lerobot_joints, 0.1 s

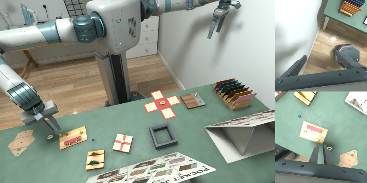R joints 82 116 -100 125 -97 74 19, 233 -619 81, 0 0 -100, -18 -98 0, 18. L joints 46 80 -26 110 90 -112 26, 452 551 244, 0 0 -100, 0 -100 0, 128. Torso joints 705. Base. Camera 804 -549 707, -52 46 -72, 70 71 -4
{"right_j1.pos": 82.3, "right_j2.pos": 116.5, "right_j3.pos": -100.2, "right_j4.pos": 124.7, "right_j5.pos": -97.0, "right_j6.pos": 74.2, "right_j7.pos": 19.1, "right_grip.pos": 14, "left_j1.pos": 45.9, "left_j2.pos": 79.6, "left_j3.pos": -25.7, "left_j4.pos": 109.7, "left_j5.pos": 90.1, "left_j6.pos": -111.9, "left_j7.pos": 25.9, "left_grip.pos": 100, "t1.pos": 705.2, "forward.pos": 0.0, "left.pos": 0.0, "turn_left.pos": 0.0}

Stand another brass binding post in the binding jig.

{"right_j1.pos": 82.0, "right_j2.pos": 116.1, "right_j3.pos": -101.2, "right_j4.pos": 124.5, "right_j5.pos": -97.9, "right_j6.pos": 72.9, "right_j7.pos": 19.4, "right_grip.pos": 14, "left_j1.pos": 46.3, "left_j2.pos": 79.7, "left_j3.pos": -26.0, "left_j4.pos": 109.7, "left_j5.pos": 90.2, "left_j6.pos": -112.0, "left_j7.pos": 25.9, "left_grip.pos": 100, "t1.pos": 703.8, "forward.pos": 0.0, "left.pos": 0.0, "turn_left.pos": 0.0}
